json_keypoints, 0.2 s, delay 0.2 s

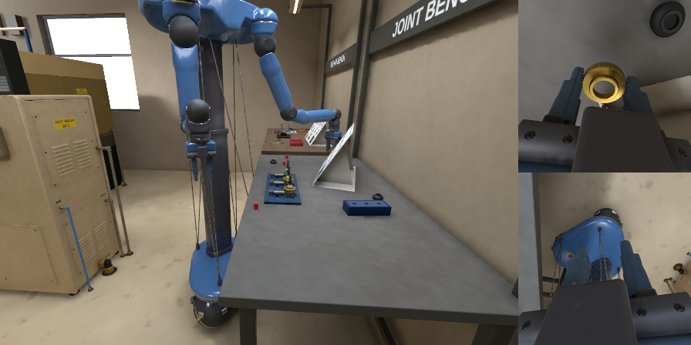R 364 -317 148, 0 0 -100, -34 -94 0, 38. L 243 656 78, 0 1 -100, 100 0 0, 50. Base. Camera 1101 -675 424, -73 61 -31, 64 77 0
{"right": {"points": [364.6, -316.9, 267.7, 374.3, -290.0, 147.7, 354.4, -344.3, 147.8]}, "left": {"points": [243.1, 655.3, 198.4, 278.1, 656.5, 78.5, 208.6, 656.4, 78.3]}, "base": [0.0, 0.0, 0.000]}

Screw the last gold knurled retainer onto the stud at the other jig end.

{"right": {"points": [364.2, -317.5, 267.6, 374.0, -290.5, 147.6, 354.1, -344.8, 147.7]}, "left": {"points": [223.6, 576.2, 243.3, 253.0, 583.3, 123.4, 195.0, 569.4, 123.2]}, "base": [0.1, -0.1, 0.000]}
